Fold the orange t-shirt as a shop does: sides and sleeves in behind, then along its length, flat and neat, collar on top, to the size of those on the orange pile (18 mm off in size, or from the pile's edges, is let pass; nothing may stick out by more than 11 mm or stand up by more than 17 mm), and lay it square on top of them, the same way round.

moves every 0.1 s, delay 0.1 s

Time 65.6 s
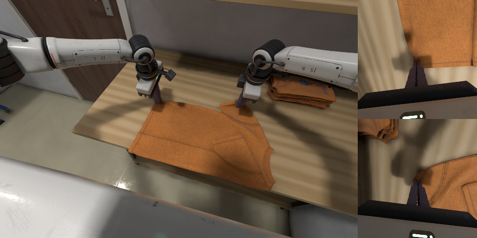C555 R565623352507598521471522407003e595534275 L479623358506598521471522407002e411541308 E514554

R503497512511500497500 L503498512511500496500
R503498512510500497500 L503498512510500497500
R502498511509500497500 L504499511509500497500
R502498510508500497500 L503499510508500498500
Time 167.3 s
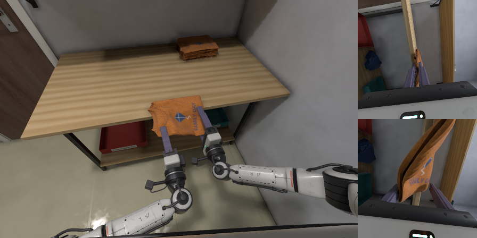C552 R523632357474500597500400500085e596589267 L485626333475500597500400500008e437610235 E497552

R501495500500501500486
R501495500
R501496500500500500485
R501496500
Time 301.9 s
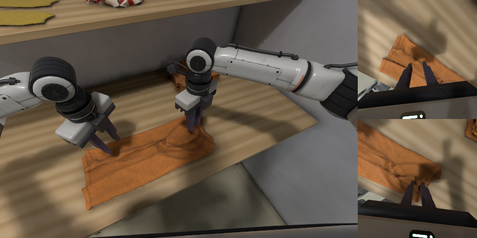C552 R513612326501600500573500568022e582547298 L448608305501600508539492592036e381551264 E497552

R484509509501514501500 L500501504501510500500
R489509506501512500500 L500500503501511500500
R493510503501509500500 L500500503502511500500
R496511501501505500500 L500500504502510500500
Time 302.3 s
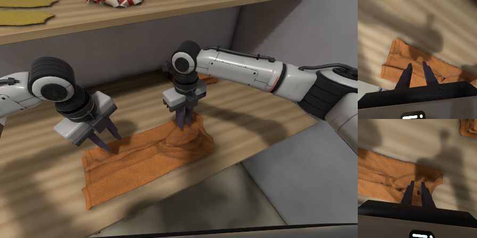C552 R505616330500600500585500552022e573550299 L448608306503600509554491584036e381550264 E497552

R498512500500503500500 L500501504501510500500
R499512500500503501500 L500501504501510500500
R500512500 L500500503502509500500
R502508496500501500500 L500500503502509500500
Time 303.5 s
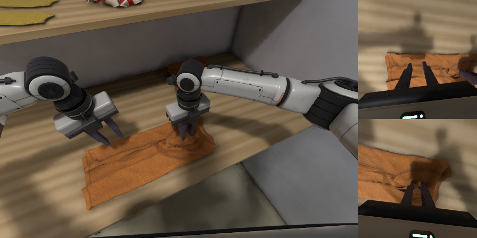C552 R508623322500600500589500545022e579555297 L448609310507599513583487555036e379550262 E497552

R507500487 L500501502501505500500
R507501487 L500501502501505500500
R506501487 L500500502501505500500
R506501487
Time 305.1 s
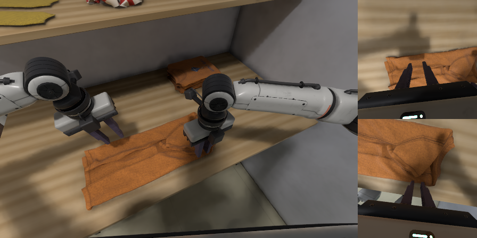C552 R521619303500600500589500545022e596554291 L448609312509599514588486545036e379550262 E497552

R514478505e513485497
R508487503
R502496501
hold
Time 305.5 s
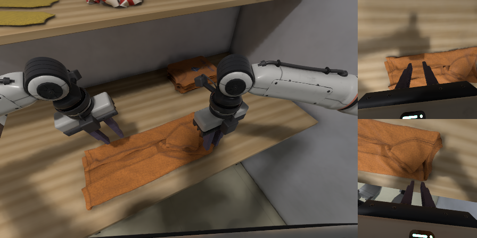C552 R527610305500600500589500545022e600548290 L448609312509599514588486545036e379550262 E497552

hold
R501500500500500500514 L510500505500500501500
R501500501 L520500510499500502500
R501501501500501500500 L526500513499501502500
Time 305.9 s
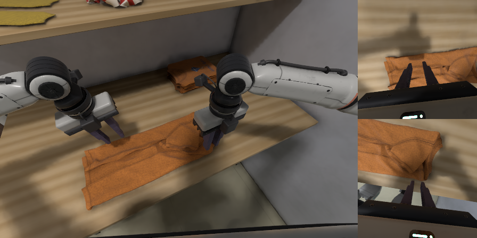C552 R527610305500600500589500545022e601548290 L450609312508599514588486545036e381550264 E497552

R500501501 L528501514499501502500e525500527
R500500501 L530501515
R501500502 L532500517499500502500
L534500518499500502500
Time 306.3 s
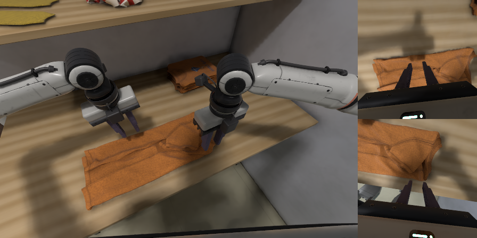C552 R527610306500600500590500545036e600548290 L462609319506599512589489544036e392551275 E497552

R501501502500501500500 L535500518500501502500
L535501518500501503500
R501501502 L535501519499500503500
R501502502 L535501519499500502500
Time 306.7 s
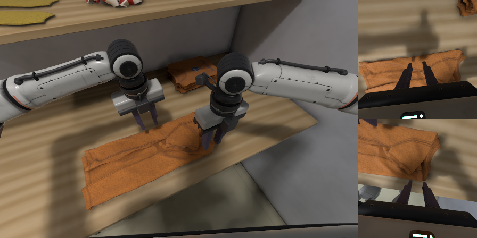C552 R527610306500600500590500544036e600548290 L477609326501599510590494544036e409551286 E497552

R501502502500501500500 L535501518499501502500
R501501502 L533501518500501503500
R501502503 L532502517500501503500
R501504503 L532504517
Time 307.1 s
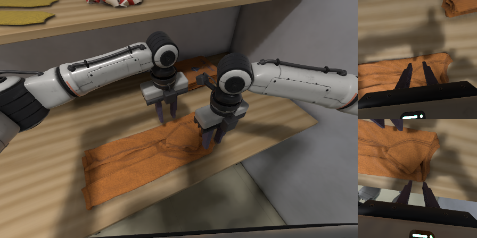C552 R528611307500600500590500543036e601548290 L492610334497600508590499543036e429549293 E497552

R501505503 L533506518
R501507503 L530509517
R500509503 L526511515
R500510502 L518512511
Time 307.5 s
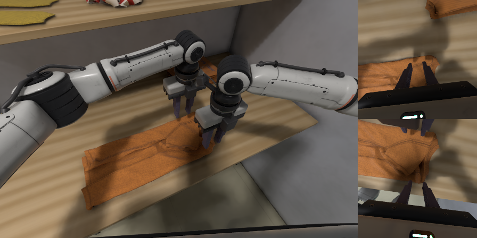C552 R528613309500600500590500543036e601549289 L506612342495600507590501543036e447548294 E497552

R501510502 L510512507
R501511501 L504512504
R500511500 L502512502
R500511500 L501512501
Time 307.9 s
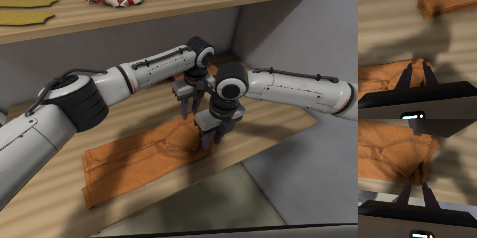C552 R529618309500600500590500543036e601552289 L511618345496600508590501543036e456549293 E497552

R500510501 L501511500
R500510500 L501510500
R500509500 L500508500
R500505500 L500505500
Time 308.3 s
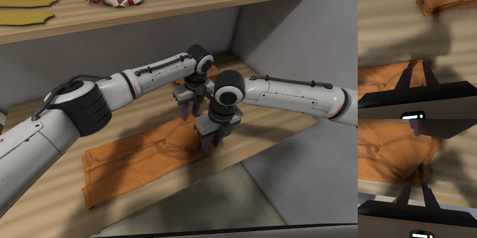C552 R529623310500600500590500543036e600554288 L512622345496600508590500543036e457551292 E497552

hold
R500500500
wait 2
R500501500 L500501500
R500503500 L500502500
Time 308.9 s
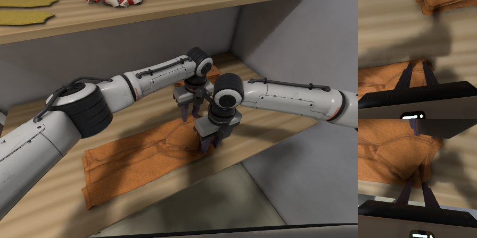C552 R529624310500600500590500543036e600554288 L512624345496600508590500543036e457552292 E497552

R500503500
R500502500 L500501500
R500502500 L500502500
R500503500 L500502500
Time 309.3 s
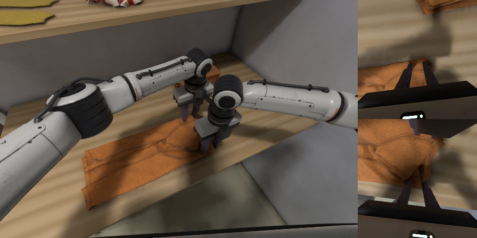C552 R529625310500600500590500543036e600555288 L512624345496600508590500543036e457552292 E497552

R500503500 L500502500
R500503500 L500502500
R500503500 L500502500
R500503500
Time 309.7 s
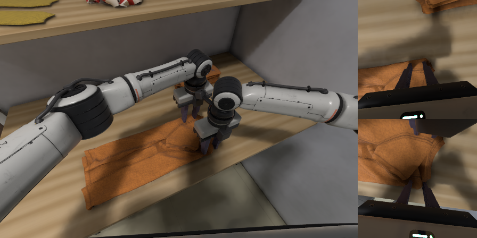C552 R529626310500600500590500543036e600555288 L512625345496600508590500543036e457553291 E497552

R500503500 L500502500
hold
L500502500
R501503500
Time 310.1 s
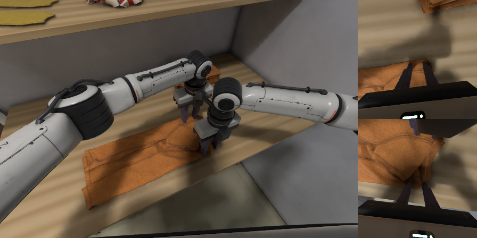C552 R529627310500600500590500543036e600556288 L512626345496600508591500543036e457553291 E497552

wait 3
L500502500
hold
hold
L500502500
hold
hold
L500503500
hold
L500502500
hold
hold
R500504500
R500503500
hold
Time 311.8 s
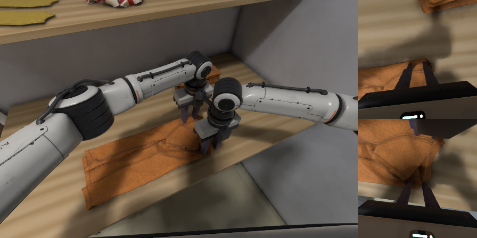C552 R529627310500600500590500543036e600556288 L512626345496600508591500543036e457553292 E497552

L500503500
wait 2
R501503500500500500493 L500503500499500500493
hold
L500502500
L500502500500500500504
R501504500
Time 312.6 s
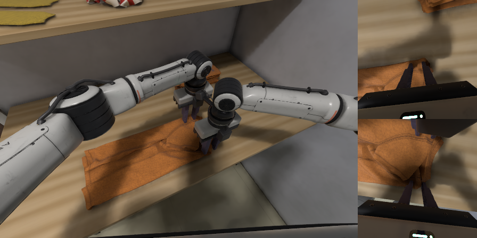C552 R529627310500600500590500543029e601556288 L512626345496600508591500542029e458553291 E497552

L499503500
R501503500500501499495 L499503500500500500495
hold
hold
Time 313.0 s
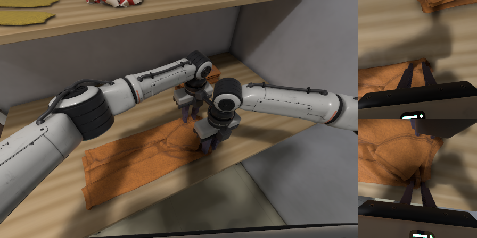C552 R528627310500600500591500542025e601556288 L512626345496600508591500542030e457553291 E497552

hold
hold
L500503501
R501503500500500500494 L500503501500500500494
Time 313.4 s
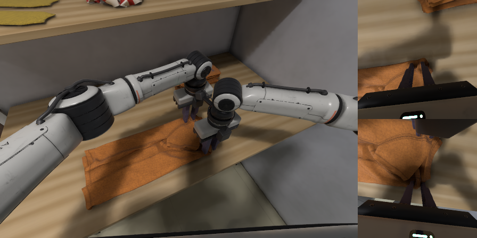C552 R528627310500600500591500542025e601556288 L512626345496600508591500542024e457553292 E497552

hold
hold
hold
R501504500
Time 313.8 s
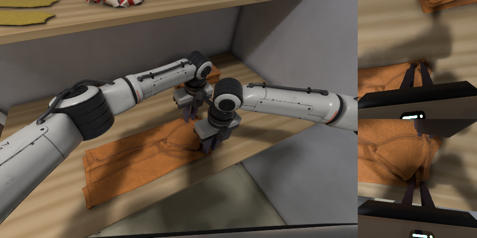C552 R528627310499600501590500543020e601556288 L512626345496600508591500542019e457553292 E497552

hold
R501503500499500499494 L500502500500500500495
hold
L500503500
hold
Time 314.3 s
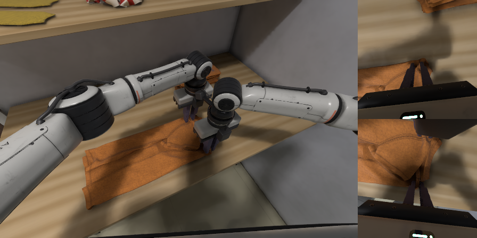C552 R529627310500600500590500543015e600556288 L512626345496600508591500542016e457553291 E497552

R500500500 L500500500
hold
R500501500500500500504 L500501501
hold
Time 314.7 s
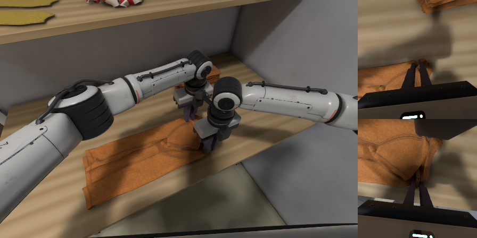C552 R528626310500600500590500543014e600556288 L512626345496600508591500542014e457553291 E497552

L500501500500500500504
hold
R500502500500500500496 L500502500
hold
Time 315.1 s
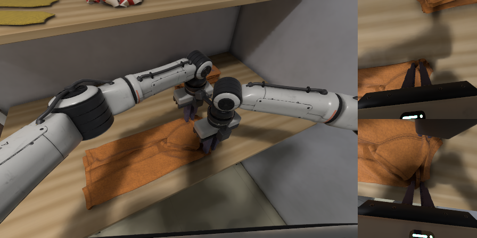C552 R529626310500600500590500543018e600556288 L512626345496600508591500542016e457553291 E497552

R500502500 L500503500500500500496
R500503500500500500490 L500503500500500500491
hold
R500503500
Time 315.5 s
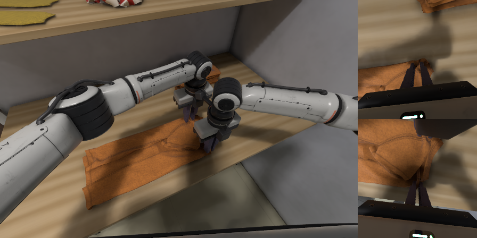C552 R529626310500600500590500543009e600556288 L512626345496600508591500542018e457553291 E497552

L500503500
R500502500499500500497 L500503500500500500497
hold
R500503500
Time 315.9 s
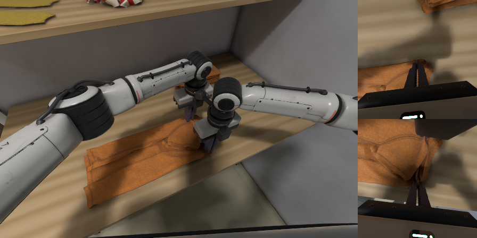C552 R529626310500600500591500543006e600556288 L512626345496600509591500542005e457553292 E497552

hold
hold
R500503500500500500490
hold
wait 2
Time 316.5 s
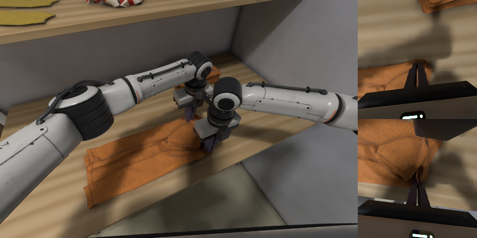C552 R529626310500600500591500542005e600556288 L512626345496600509591500542005e457553291 E497552

hold
hold
hold
hold
hold
hold
hold
hold
hold
hold
hold
hold
hold
hold
hold
hold
hold
hold
R500504500
hold
R500503500
hold
hold
hold
hold
hold
hold
hold
hold
hold
hold
hold
hold
R500504500
hold
R500503500
hold
hold
hold
hold
hold
hold
hold
R500504500
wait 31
R500503500
L500502501
R500502500
L500501500
R500501500 L500500500
R500500500 L500499501
R500499500 L500498501
R500498500 L500498500
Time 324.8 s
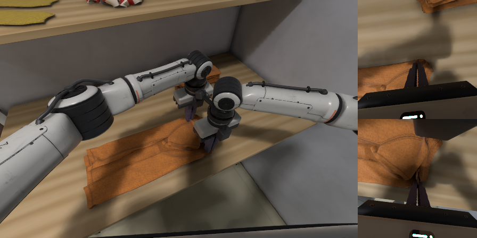C552 R528626310500600500591500542005e600556288 L512626345496600508591500542005e457553291 E497552

hold
L500499501
hold
L501500500
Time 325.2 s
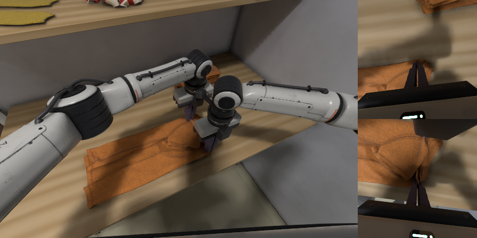C552 R528625310500600500591500542005e600555288 L512625345496600508591500542005e457553291 E497552

hold
hold
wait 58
L500502500
L500503500
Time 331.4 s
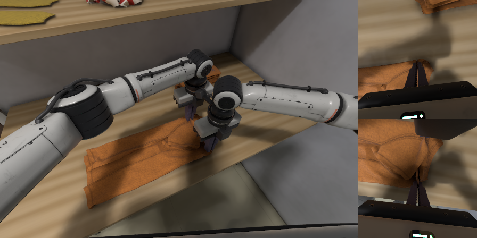C552 R528626310500600500591500542005e600555288 L512625345496600508591500542005e457553291 E497552

L500504500
L500504500500500500506
hold
hold
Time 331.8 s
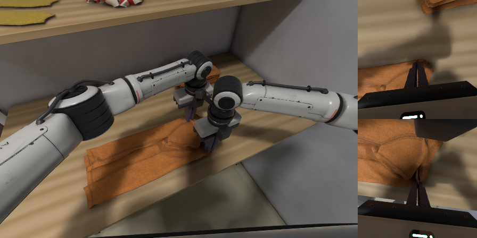C552 R528626310500600500591500542005e600555288 L512626345496600509591500542005e457553291 E497552

hold
hold
hold
R500500500
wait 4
L499503500
hold
L499503500499500500495
L500503500499500500495
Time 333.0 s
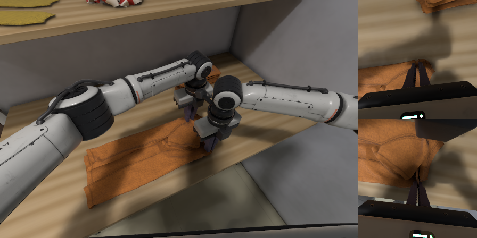C552 R528625310500600500591500542005e600555288 L512626345496600509591500542011e457553291 E497552

L500503500500500500495
hold
L499503500500500500495
hold
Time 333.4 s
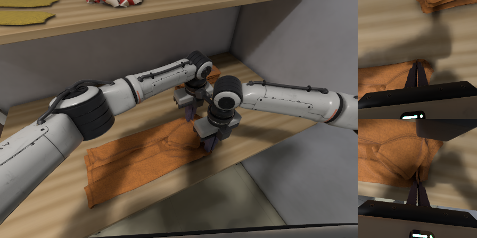C552 R528625310500600500591500542005e600555288 L512626345496600509591500542004e458553291 E497552

hold
hold
L499503500500500500490
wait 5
R499496500 L499498499
R499492499 L498494499499499500500
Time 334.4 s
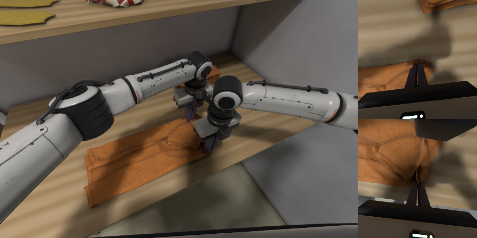C552 R528625310500600500591500542005e600555288 L512626345496600509591500542003e457553291 E497552

R497489499 L497490499
R496487498 L496486499
R495485498500499500500 L495485498
R494485497 L494485497
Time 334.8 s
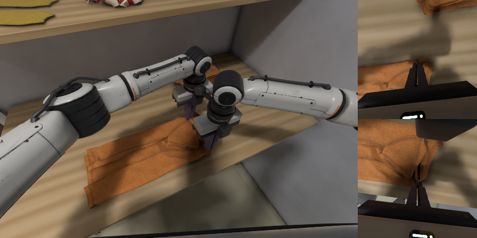C552 R527621309500600500591500542005e600554289 L511622345496600508590500543003e455552292 E497552

R492485496 L492484496
R491484495 L490484496
R489484495 L488484495
R487485494 L487485494
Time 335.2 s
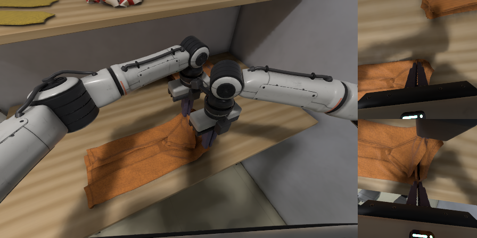C552 R524614308500600500590500543005e597551291 L508615343496600508590500543003e449550293 E497552

R486486494 L486485493
R485486493 L485485493
R485488492 L484487492
R484490492 L484489492
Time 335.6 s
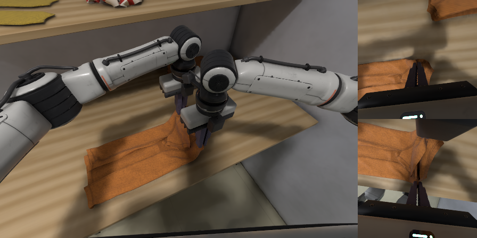C552 R518608305500600500590500543005e592549294 L501608340496600508590500543003e441548294 E497552

R484492492 L484492492
R484494493 L484494493
R485495493 L484495493
R485496493 L485496493
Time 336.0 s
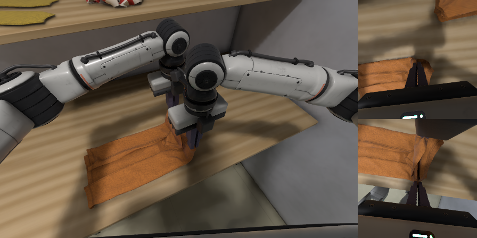C552 R511604301500600500590500543005e585548297 L494604337496600508590500543003e433548294 E497552

R486497493 L486497493
R488498494e487495504 L486498494
R489499495 L488499494e488498498
R490499495 L490500495e489497498
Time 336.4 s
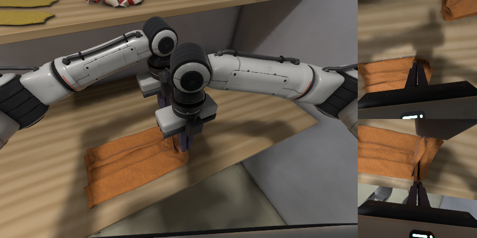C552 R505602299500600500590500543005e579547298 L488603334496600508590500543003e426548293 E497552

hold
R498500499 L498500499
R500500500
hold
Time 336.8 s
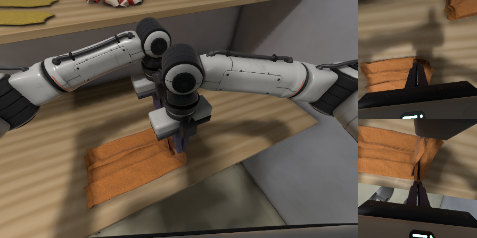C552 R502602297500600500590500543005e576546299 L485603332496600508590500543003e423548292 E497552

hold
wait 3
R494500497 L494500498
R488501495 L488500495
R484501493 L484501493
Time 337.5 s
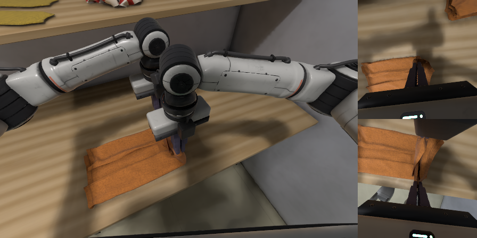C552 R500602296500600500590500543005e575547299 L484603332496600508590500543003e421548292 E497552

R482501491 L482501492
R480502490 L479501490
R477503489 L477502489
R476503488 L476502489
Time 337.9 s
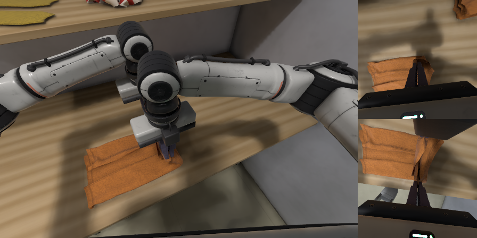C552 R492603293500600500590500543005e567547300 L475603328496600508590500543003e413549289 E497552

R476503488 L476502489
R476504489 L477503489
R477505490 L478505489
R479505490 L479506490
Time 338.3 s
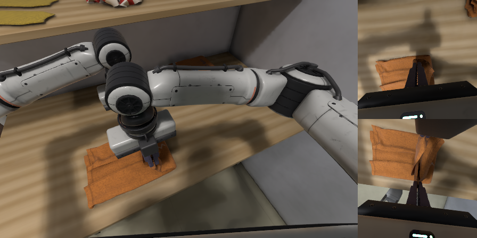C552 R482605288500600500590500543005e556548300 L465604323496600508590500543003e403550284 E497552

R481505491 L481505492
R484504492 L484505493
R488504494 L487504494
R493502497 L493502496
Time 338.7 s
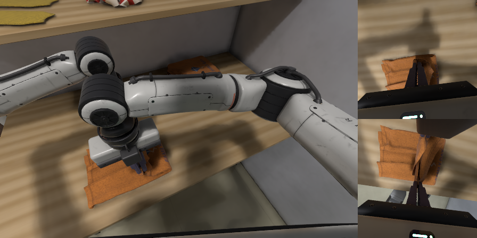C552 R474607284500600500590500543005e548549299 L457607319496600508590500543003e396551278 E497552

hold
hold
hold
hold
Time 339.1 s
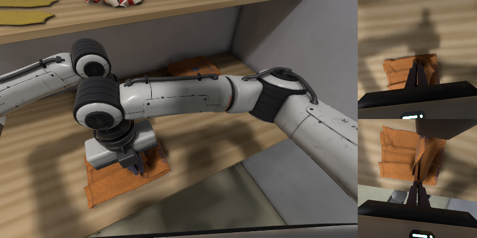C552 R473607283500600500590500543005e546549298 L456607319496600508590500543003e394551277 E497552

R501500500500501500500 L501500501 B500500501
B500500502
R501500500 L501500501 B500500504
R501500500 L502500501 B500500506
R502500501 L503500501500501500500 B500500508
